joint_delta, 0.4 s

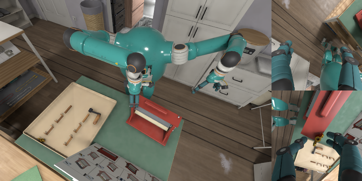R joints 140 41 -86 88 122 -90 62, 437 24 237, 0 0 -100, 97 25 0, 52, tips 0 -35 145, 12 34 146, -12 34 146. L joints 114 137 -73 136 -61 98 -38, 240 420 182, 0 0 -100, 42 -91 0, 126, tips 0 75 145, 12 -74 147, -12 -74 147. Torso joints 425. Base. Camera 777 82 782, -58 -9 -81, -21 98 5

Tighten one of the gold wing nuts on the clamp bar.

R453493568494457452023501t500499500i500500500m500500500 L500501500500500500500500
